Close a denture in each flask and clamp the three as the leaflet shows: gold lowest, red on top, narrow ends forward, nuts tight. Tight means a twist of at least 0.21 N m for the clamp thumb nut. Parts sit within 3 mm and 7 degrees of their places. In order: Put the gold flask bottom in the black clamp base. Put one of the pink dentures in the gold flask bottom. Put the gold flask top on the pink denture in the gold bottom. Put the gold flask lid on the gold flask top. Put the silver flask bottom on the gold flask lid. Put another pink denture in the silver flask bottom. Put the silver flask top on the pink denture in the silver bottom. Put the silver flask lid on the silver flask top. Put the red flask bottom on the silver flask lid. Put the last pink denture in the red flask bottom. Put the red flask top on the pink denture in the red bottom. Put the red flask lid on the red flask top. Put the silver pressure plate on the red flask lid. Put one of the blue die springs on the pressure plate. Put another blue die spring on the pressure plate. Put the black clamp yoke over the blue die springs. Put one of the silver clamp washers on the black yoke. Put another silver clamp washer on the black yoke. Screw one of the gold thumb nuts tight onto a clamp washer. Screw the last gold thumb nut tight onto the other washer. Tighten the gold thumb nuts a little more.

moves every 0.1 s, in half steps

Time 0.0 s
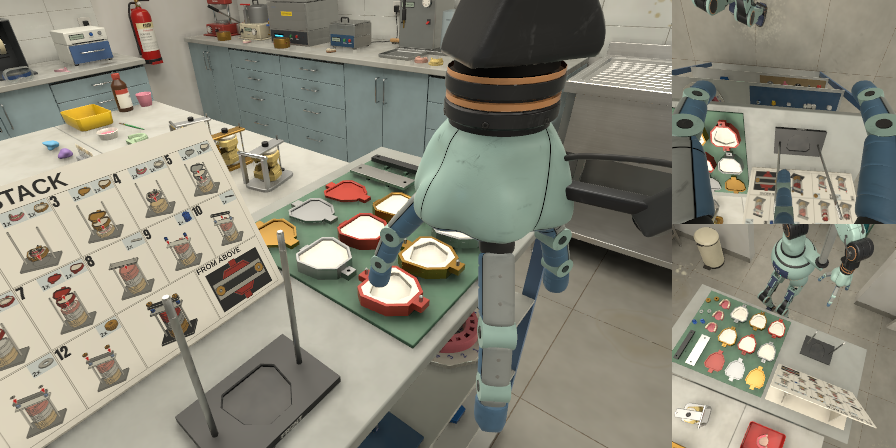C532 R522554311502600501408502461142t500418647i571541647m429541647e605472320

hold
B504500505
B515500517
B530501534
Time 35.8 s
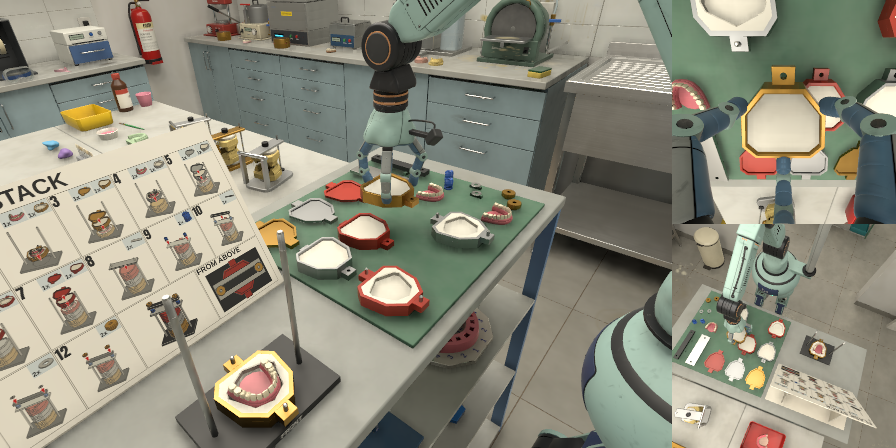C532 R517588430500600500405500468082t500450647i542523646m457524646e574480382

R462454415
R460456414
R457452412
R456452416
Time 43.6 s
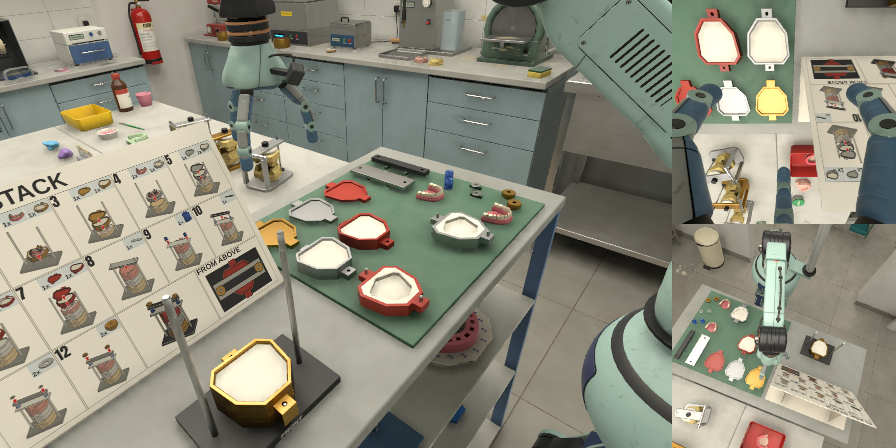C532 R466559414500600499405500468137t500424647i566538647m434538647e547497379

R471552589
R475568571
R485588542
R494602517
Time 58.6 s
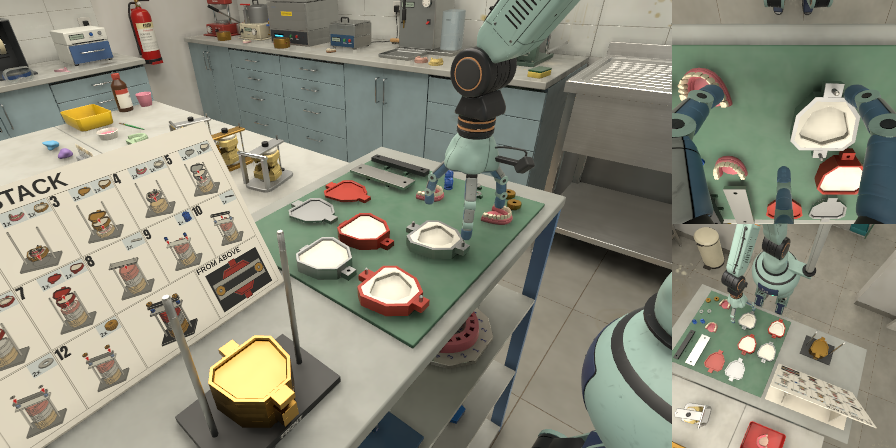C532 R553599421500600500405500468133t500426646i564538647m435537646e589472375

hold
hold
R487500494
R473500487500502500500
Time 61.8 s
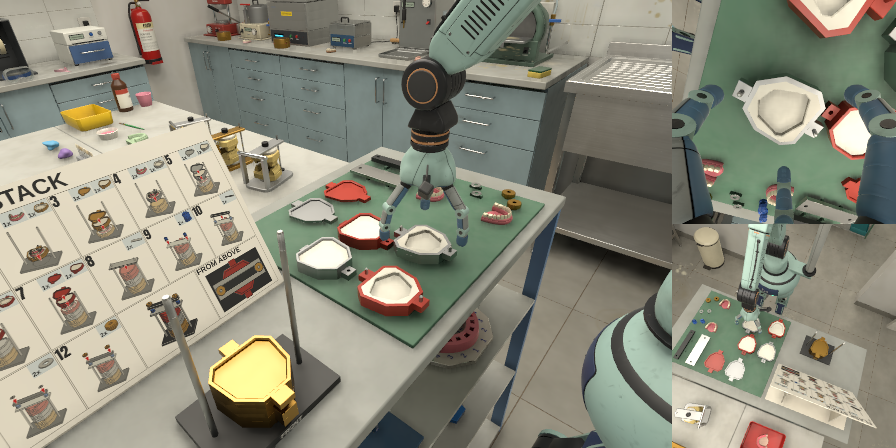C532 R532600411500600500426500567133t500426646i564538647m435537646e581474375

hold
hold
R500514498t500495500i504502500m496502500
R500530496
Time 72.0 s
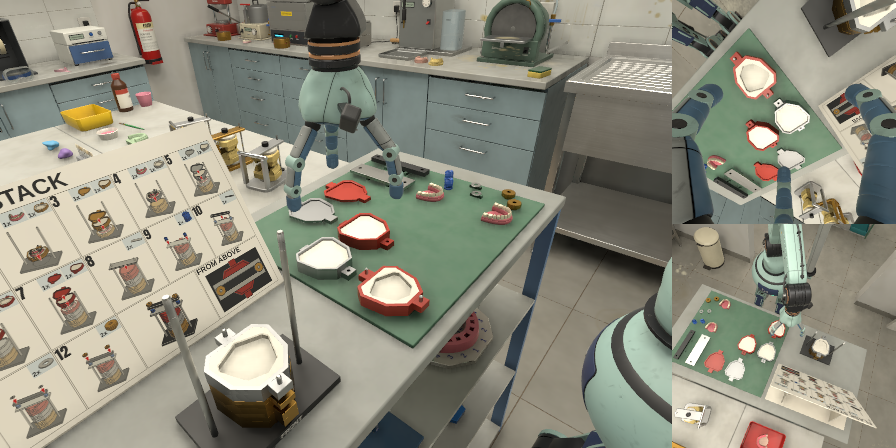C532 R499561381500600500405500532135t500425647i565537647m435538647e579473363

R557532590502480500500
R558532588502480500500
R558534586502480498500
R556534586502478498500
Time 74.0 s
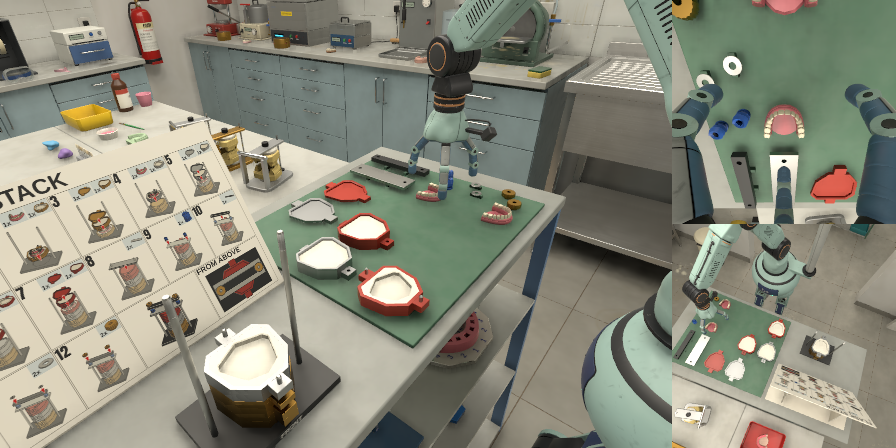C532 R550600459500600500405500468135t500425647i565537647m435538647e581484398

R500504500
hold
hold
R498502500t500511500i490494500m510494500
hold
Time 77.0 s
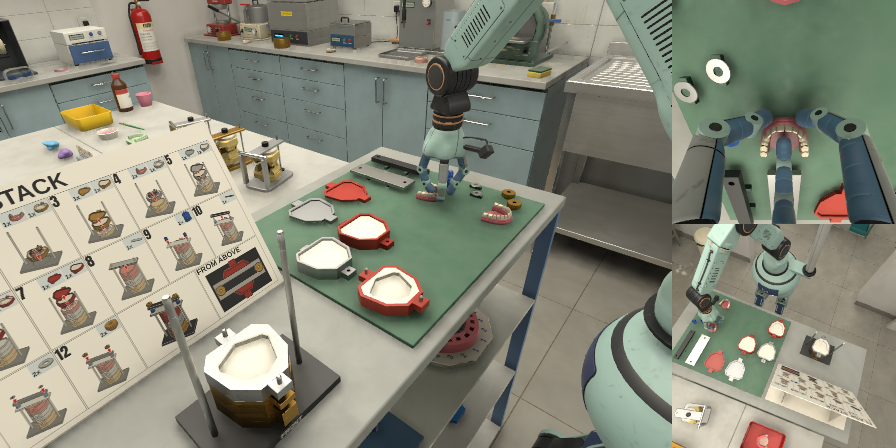C532 R550609459500600500405500468029t500477647i519512646m480511646e579488401

Rt500505500i496498500
Rt500505500i496498500m504498500
Rt500505500i496498500m504498500
Rt500505500i496498500m504498500
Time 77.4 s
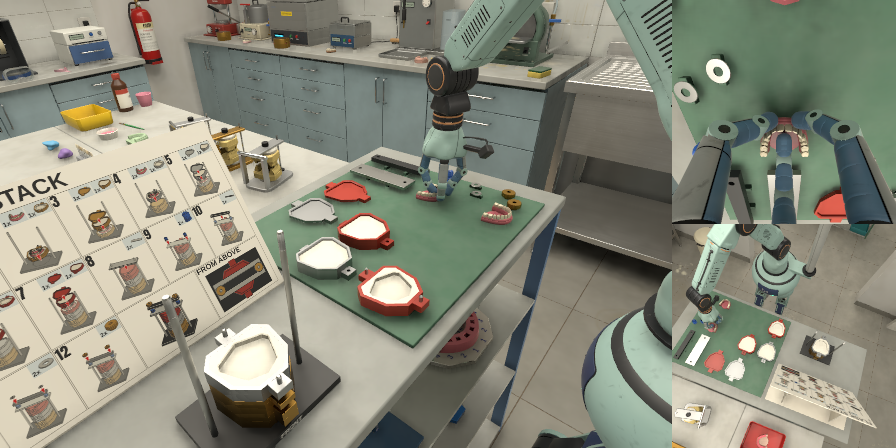C532 R550609459500600500405500468017t500485647i515509646m486508646e579488401

Rt500505500i496497500m504498500
Rt500501500i496497500m500499500
Rt500502499i498499499m502498499
Rt500506497i493497496m507495496
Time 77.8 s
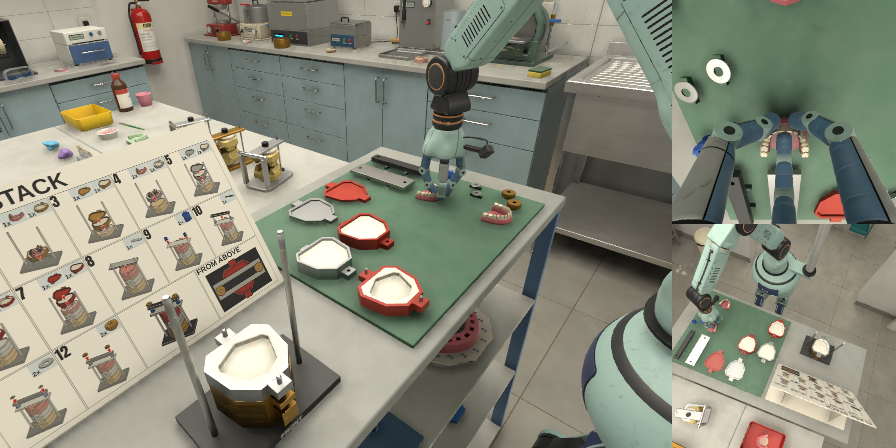C532 R550609459500600500405500468013t500487647i512507647m487508647e579488401

Rt500511494i489494493m513493492
Rt500511494i488493493m515492492
Rm514492492
Ri489495494
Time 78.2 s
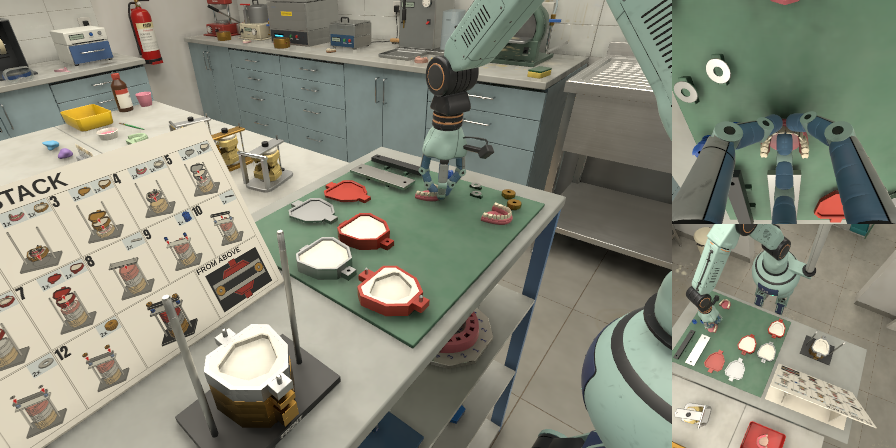C532 R550609459500600500405500468009t500489646i510505645m488508646e579488401

Ri489496494m513491492
R500498500
R500492500
R500482498
R497466494t500506497i493499497m509493495
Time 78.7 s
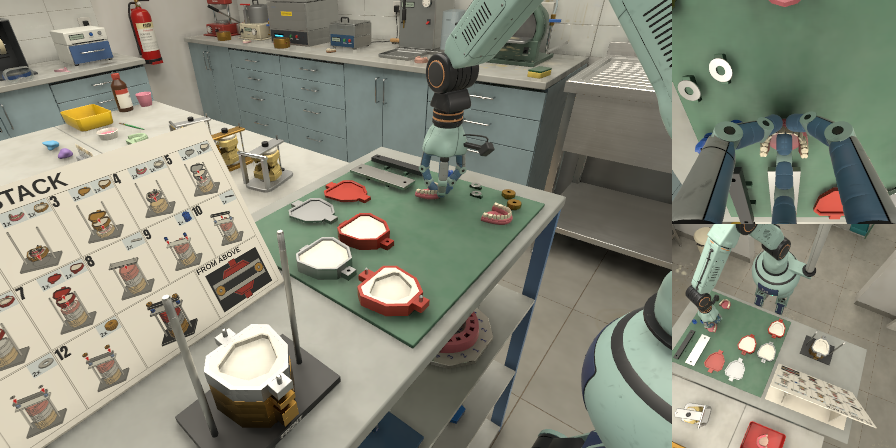C532 R550607459500600500405500468008t500489646i510505645m488507646e580487400

R492452487
R482446468
R470448448i493499497m510493494
R456454430
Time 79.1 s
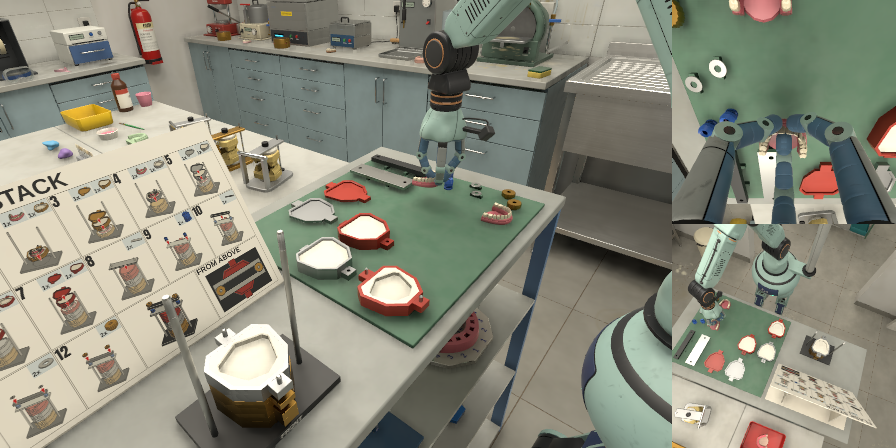C532 R546596452500600500405500468009t500489646i510506645m487507646e582481392

R452458419m511492493
R450460415
R454460416t500507497i492498496m513491493
R454458416t499508496i490497495m514491492
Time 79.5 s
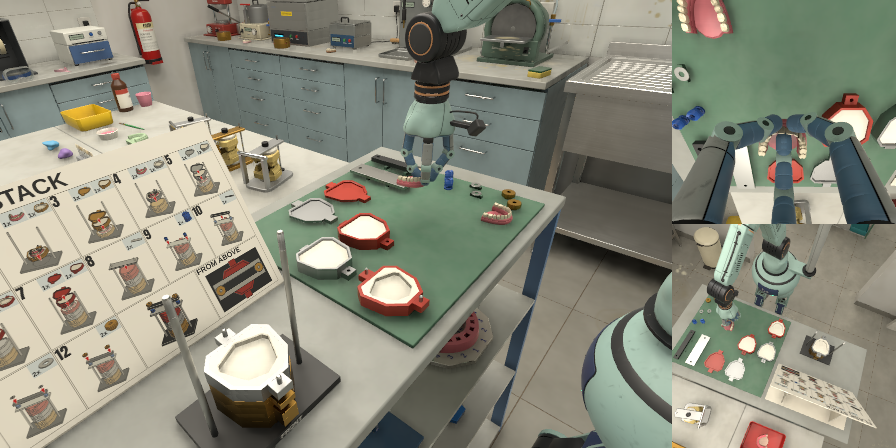C532 R537588436500600501405500468009t500489646i510506645m487507646e583475380

R454458416t499509496m515490491
R452460415t499509496
R450462417m514491492
R446462417498498500500t499508496
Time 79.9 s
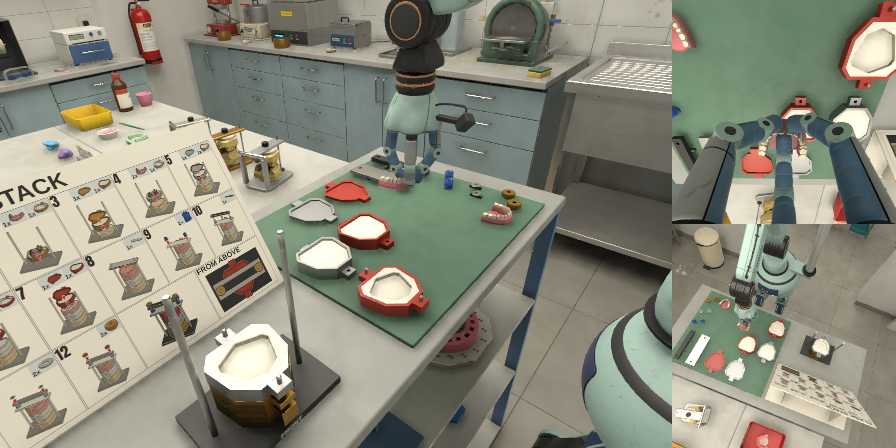C532 R525578415500600501405501468008t500490646i510506645m487507646e586472371

R446460419
R446460417
R450460415
R450462415500500502500
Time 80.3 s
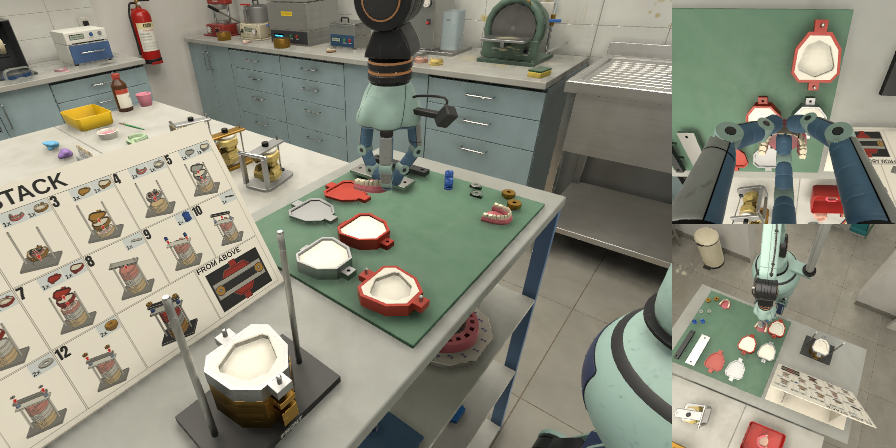C532 R515570400501600501406501467008t500490646i510506645m487507646e586470366

R448462413
R448460415
R448460415
R448464415
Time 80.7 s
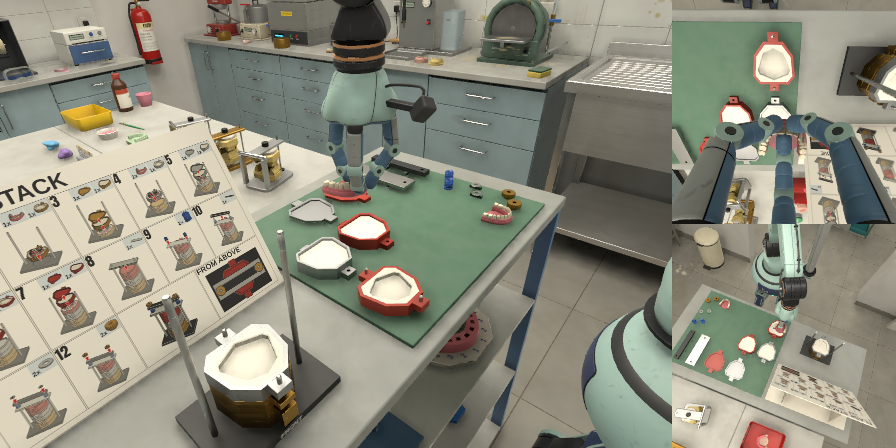C532 R503560378500600502405501467008t500490646i509506645m487507646e584471362

R450466417t499508496i491498496m515490491
R450464415
R450462417
R448462417498498500500
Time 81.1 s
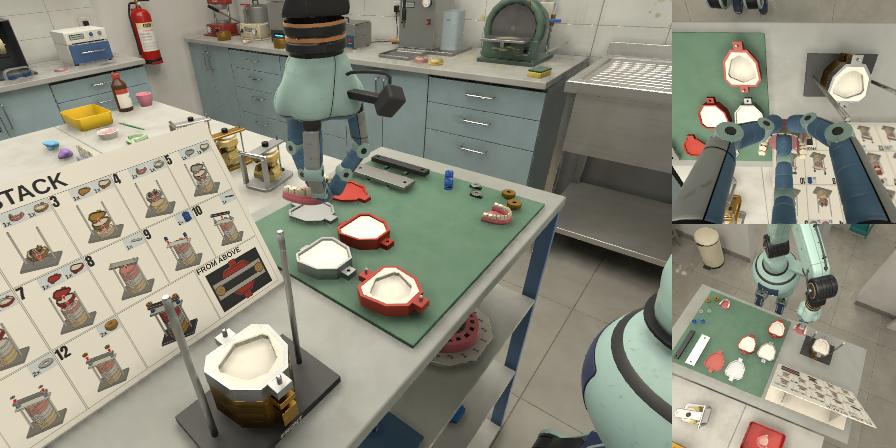C532 R493553362500600501405501467008t500490646i509506645m487507646e577473359

R448466419
R446474415
R449488411
R452514417t499508496i491499496
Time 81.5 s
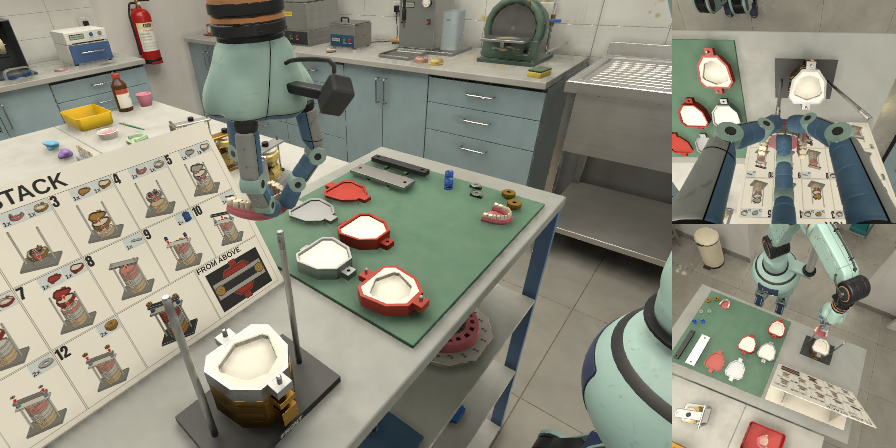C532 R480546341501600501406501467008t500490646i509506645m487507646e566478353

R458544432t499508496
R475574459t499507496i492499496
R490592487t499507496
R498598502t499507496m516490490
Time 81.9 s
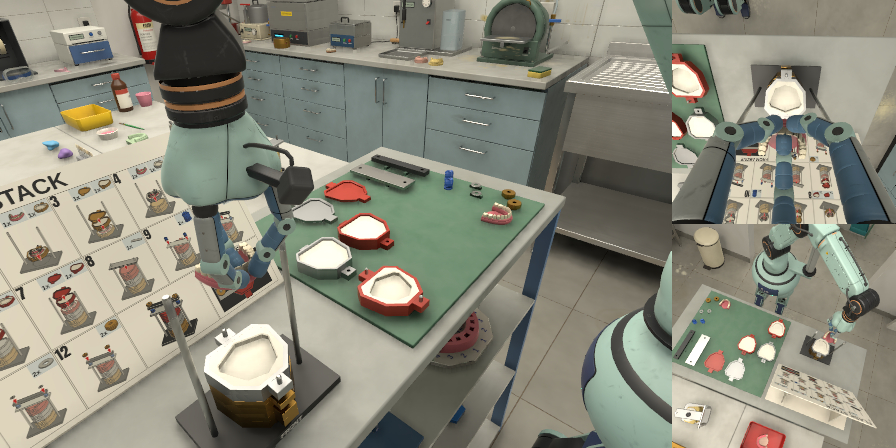C532 R474561331501600501406501467008t500490646i509506645m487507646e558483348

R500602504t499507496
R500594502t499507496i492499497
R502576500t499507496
R504558499t499507497
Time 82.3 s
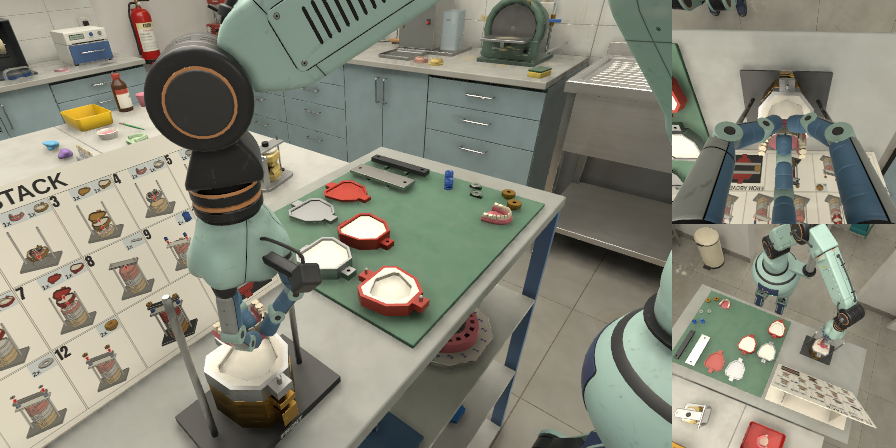C532 R474581332501600501406501467008t500490645i510506645m487507646e553486348

R502540498t499507497
R500526498t499506498i494501498m514491492
R500516500t499504498i496501498m512492493
R500508500t499504498
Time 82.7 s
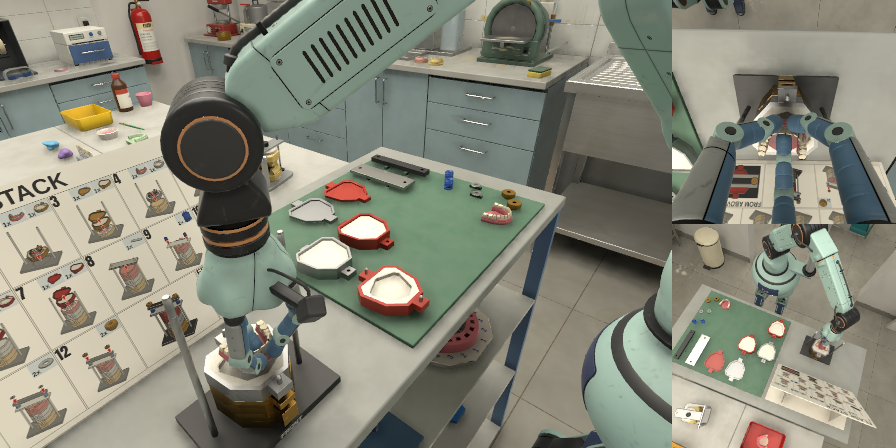C532 R474588331500600501406501467009t500489646i510507645m487507646e551488348

Rt499504497
Rt499505498
hold
R500498500502498502500
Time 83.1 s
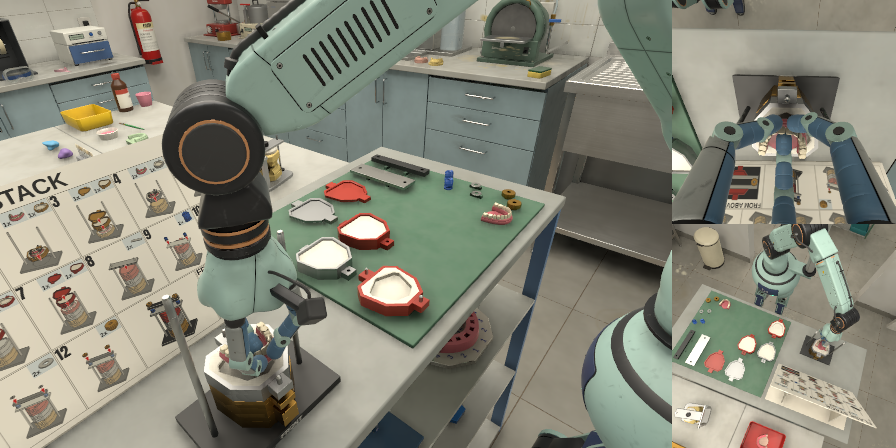C532 R474588331500600501406500467009t500489646i510507645m487507646e551488348

R500500498505492505500
R500502496509486507500
R502504498507490505500
R500504500
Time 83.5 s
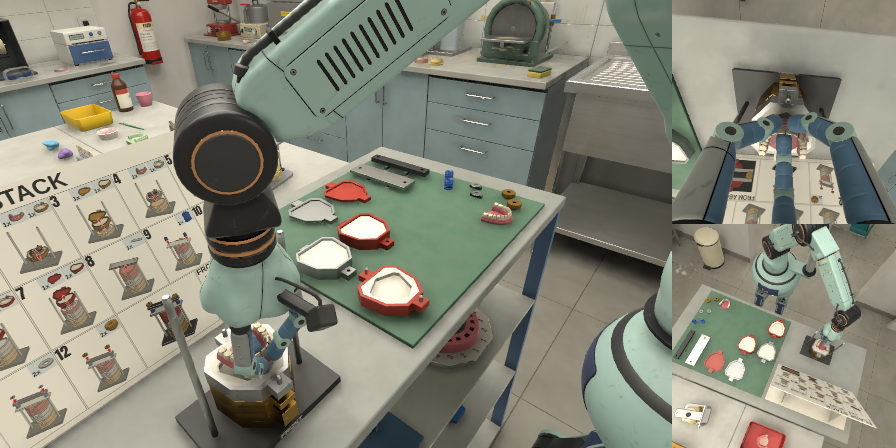C532 R474588331496600505408499460009t500489646i510507645m487507646e552487347

R500508500
R500512500
R500512500
R500512500
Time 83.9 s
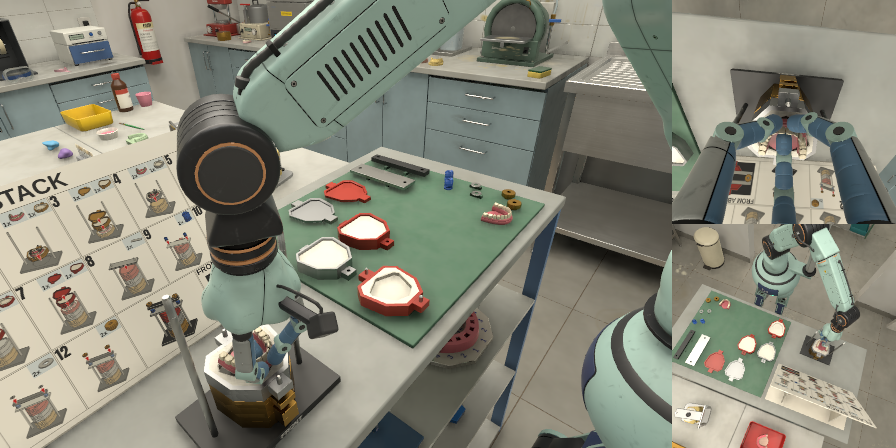C532 R474590331496600505408499460009t500489646i510507645m487507646e551488346

R500512500
R500512500
R500500500t499506497i494500498m513492492
Rt499506497i493499497m514491491
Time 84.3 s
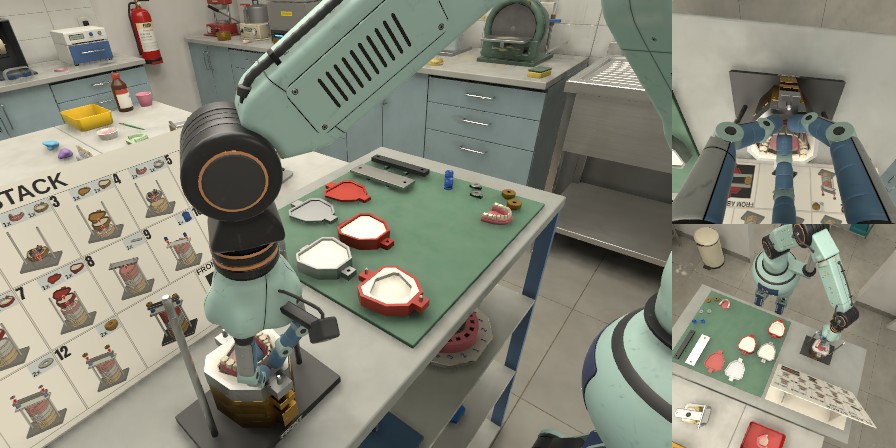C532 R475592331496600505408499460009t500490646i510507645m487508646e551488346

Rt499506497
Rt499506497i493499498
hold
hold
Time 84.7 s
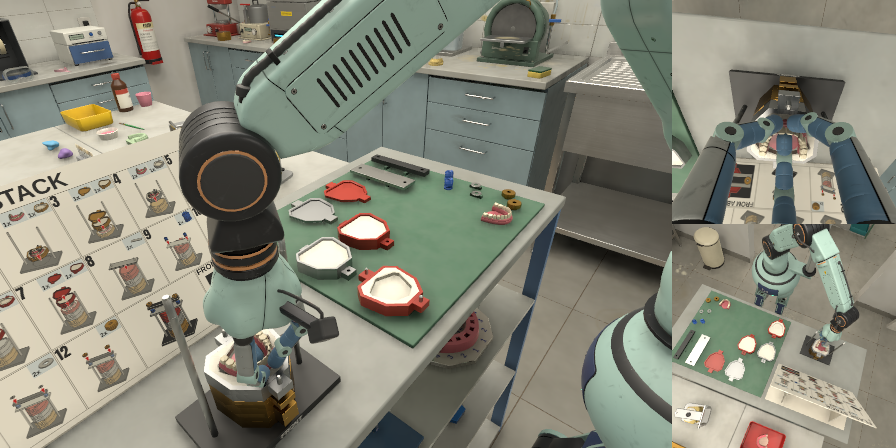C532 R474592331496600505408499460009t500490646i510507646m487508646e551488346

Rt499505498i494500498m512492493
R500498500t500502499i498500499m505497497
R500496500t500499500i501500500m499500500
R500496500t500497500i503502500m498501500
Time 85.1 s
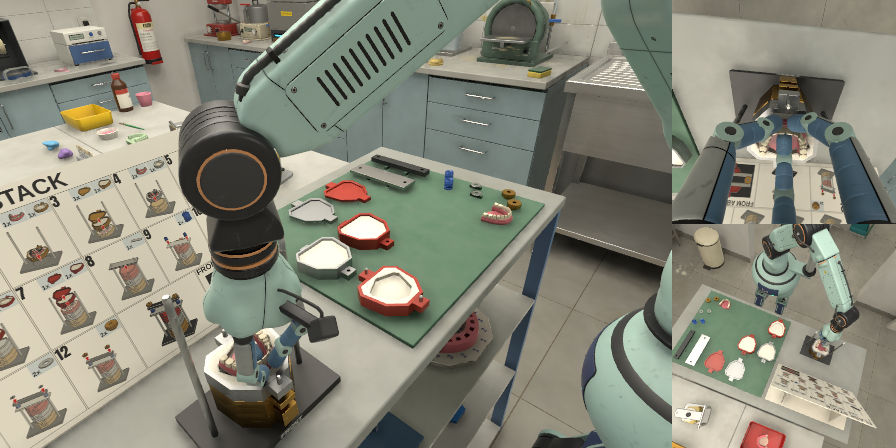C532 R474591331496600505408499460010t500489646i510507646m486508647e551488346

R500490500t500495500i504503500m497502500
R500480500t500483500i513508500m488507499
R500464500t500473500i522512501m478513500
R500446500t500468501i531517501m470517500
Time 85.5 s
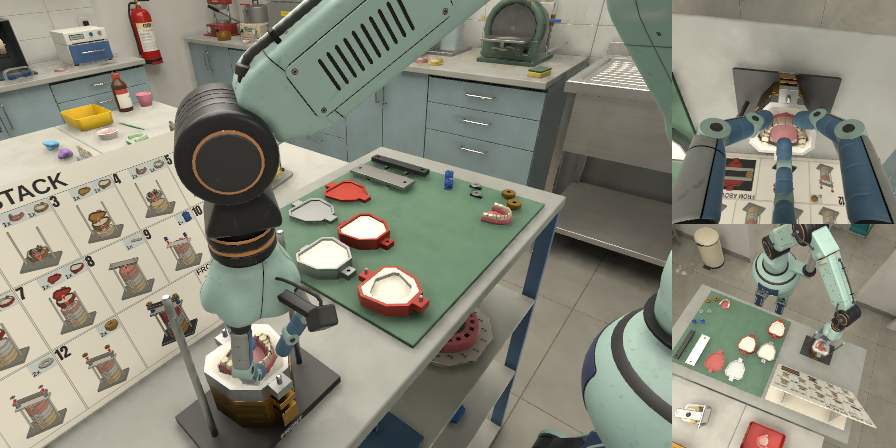C532 R474588331496600505408499460028t500479646i517511646m480512646e553486347

R500422498t500469500i529516500m473515500
R502404498i520511500m483510500
R502394500
R501396506t500496500
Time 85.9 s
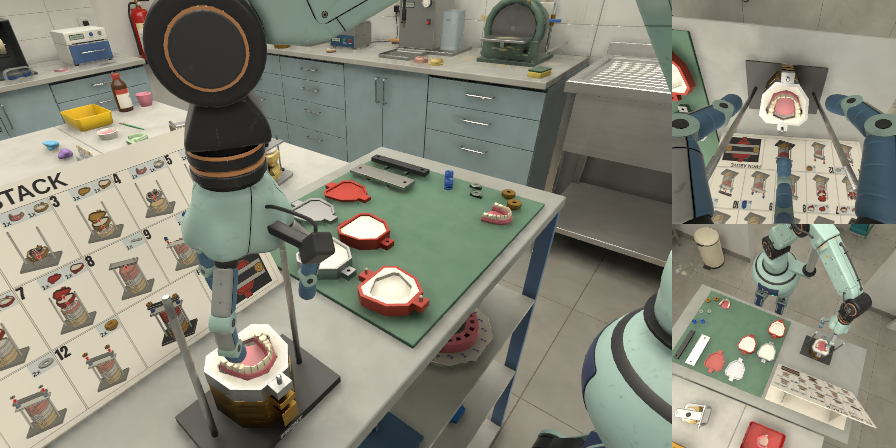C532 R475570331496600505408498460096t500444647i548528647m451528647e559482348

R505404525m499500500
R510418550
R517450577498502498500
R518480597498504498500
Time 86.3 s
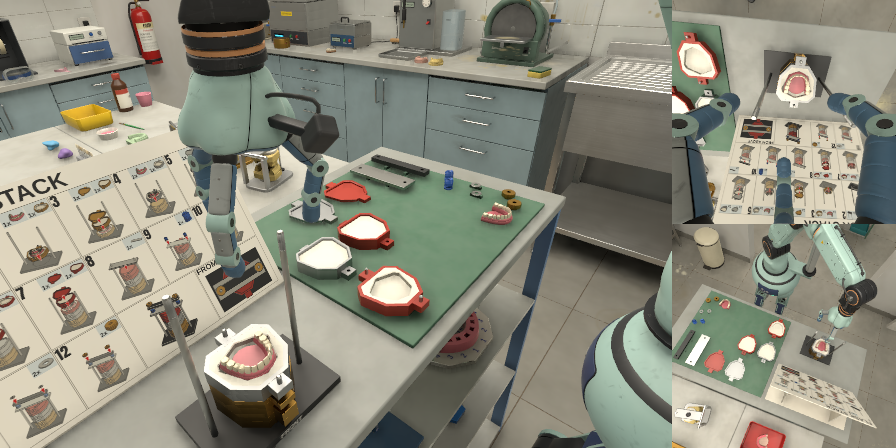C532 R477550341496600505408498461100t500442647i550529647m450529647e565478352

R517498603498504498500
R517506603498504498500
R518524599498504498500
R518542595498504498500
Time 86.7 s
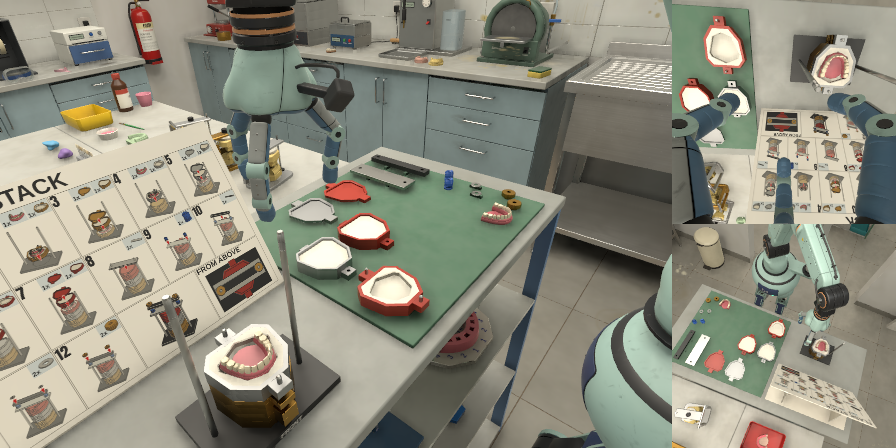C532 R481552363498600502407499463100t500442647i550529647m450529647e568477359

R515560587
R513572576500502498500
R511576570500504498500
R511578570500504500500
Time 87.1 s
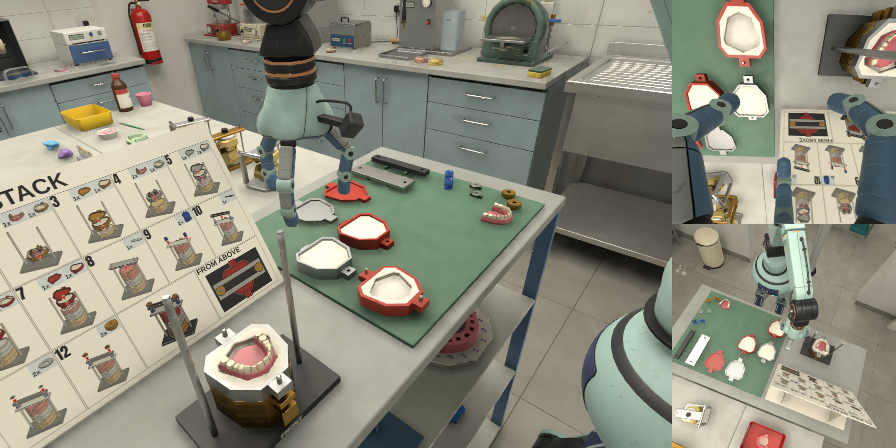C532 R484564379499600501406500465100t500442647i550529647m450529647e566479365

R511578570500502500500
R511578570500502500500
R512580566500504500500
R514582562
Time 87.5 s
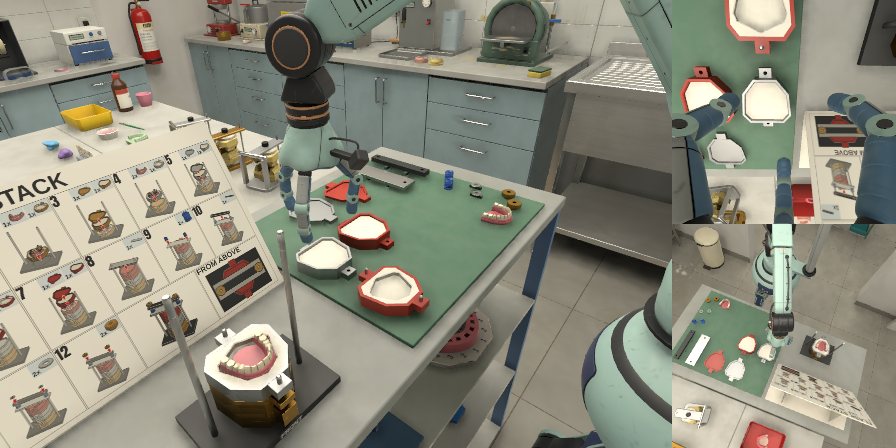C532 R486581394499600500406500467100t500442647i550529647m450529647e561483372

R510576548
R506566529500500500500
R504548513
R501532506
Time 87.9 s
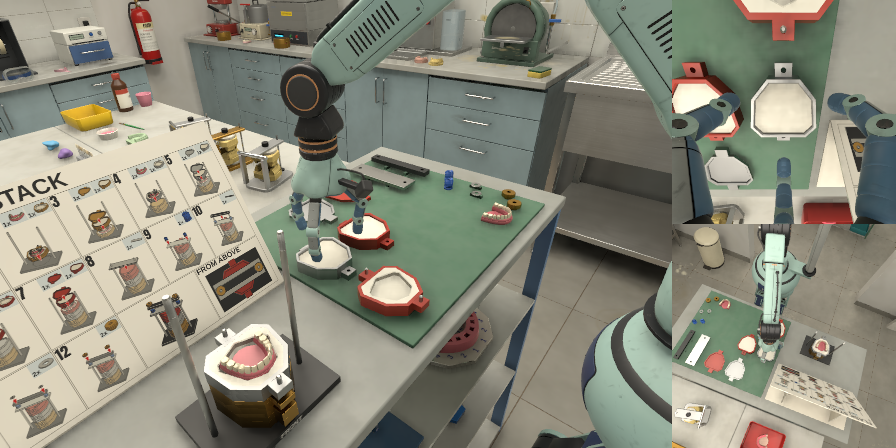C532 R488598403500600500405500468100t500442647i550529647m450529647e557488377

R500514504
hold
hold
hold
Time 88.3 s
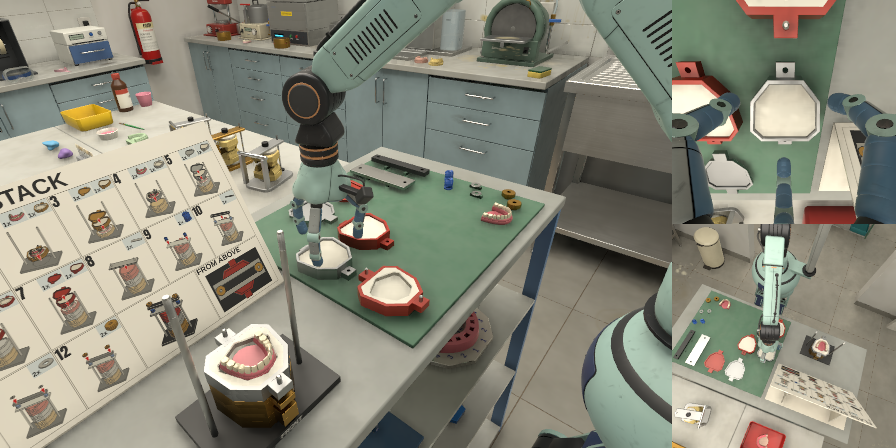C532 R488600403500600500405500468100t500442647i550529647m450529647e556489377

R500512498
R500524498
R498528500
R498526500
